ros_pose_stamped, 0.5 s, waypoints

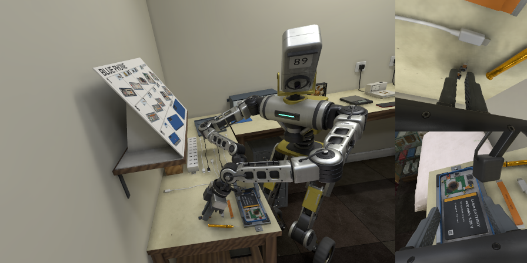R 447 32 33, 50 66 -57, 80 -60 0, 68. L 618 -39 18, 45 -31 -84, 57 82 0, 14. Base. Camera 899 425 612, -51 -75 -41, -77 62 -17
right_pose: {position: {x: 0.4469, y: 0.0317, z: 0.0331}, orientation: {x: -0.792, y: -0.394, z: -0.417, w: 0.208}}
right_gripper: {position: 0.0683}
left_pose: {position: {x: 0.6179, y: -0.0395, z: 0.0178}, orientation: {x: 0.284, y: 0.915, z: -0.083, w: 0.273}}
left_gripper: {position: 0.0135}
base: {forward: 0.0000, left: 0.0000, turn_left: 0.000}

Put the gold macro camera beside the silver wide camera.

right_pose: {position: {x: 0.4467, y: 0.0313, z: 0.0292}, orientation: {x: -0.794, y: -0.395, z: -0.413, w: 0.206}}
left_pose: {position: {x: 0.6004, y: -0.0256, z: 0.0363}, orientation: {x: 0.284, y: 0.915, z: -0.084, w: 0.273}}
left_gripper: {position: 0.0185}
base: {forward: -0.0001, left: 0.0000, turn_left: 0.000}
